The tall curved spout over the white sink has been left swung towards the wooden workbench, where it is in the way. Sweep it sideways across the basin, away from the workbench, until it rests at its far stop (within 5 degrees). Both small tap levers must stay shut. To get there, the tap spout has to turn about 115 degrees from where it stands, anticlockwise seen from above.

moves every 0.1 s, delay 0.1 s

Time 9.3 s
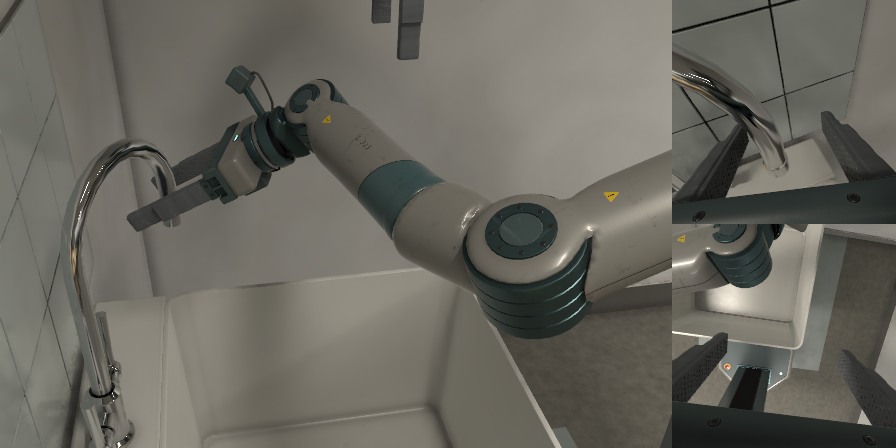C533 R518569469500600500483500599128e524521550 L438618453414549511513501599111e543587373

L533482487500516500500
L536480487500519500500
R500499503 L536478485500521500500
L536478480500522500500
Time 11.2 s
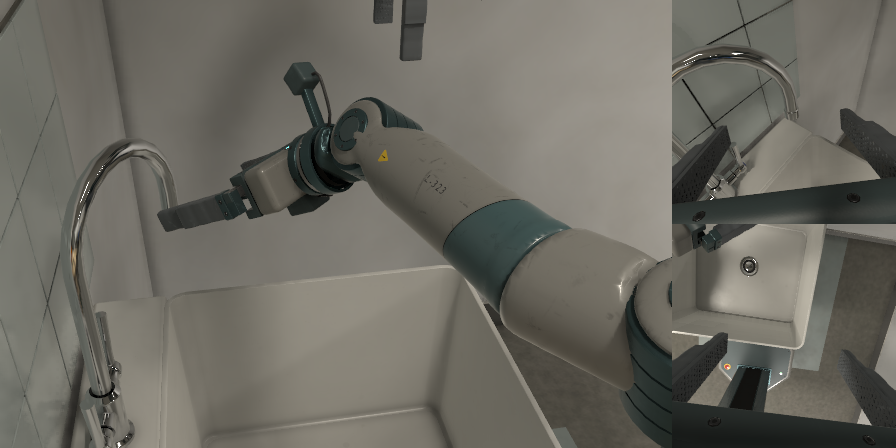C533 R518569468500600501483499599128e524521550 L461605435429549551558500581128e557570331

hold
hold
hold
hold
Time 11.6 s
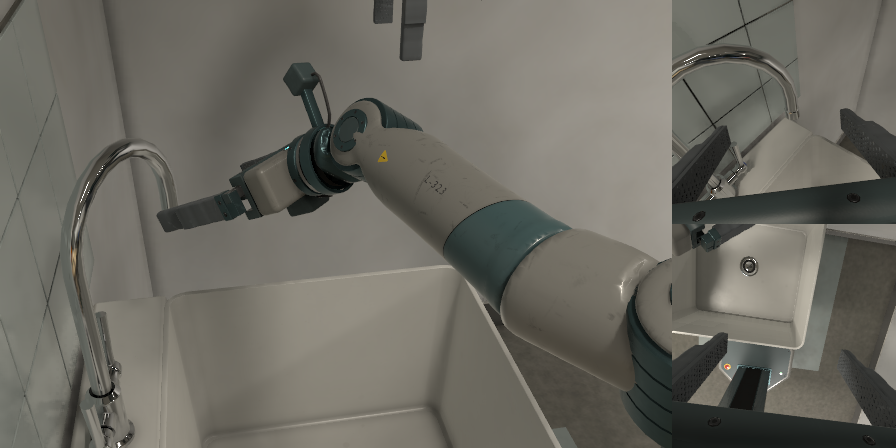C533 R518569468500600501483499599128e524521550 L461605435429549551558500581128e557570331

hold
hold
hold
hold
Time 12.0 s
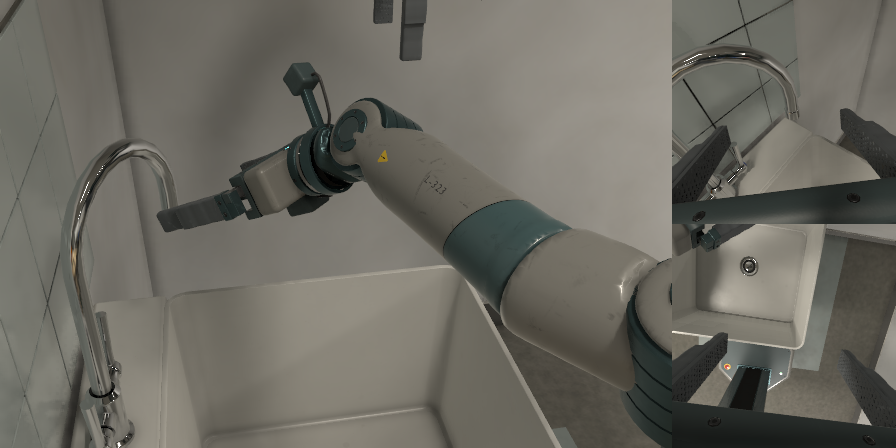C533 R518569468500600501483499599128e524521550 L461605435429549551558500581128e557570331

hold
hold
hold
hold
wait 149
done
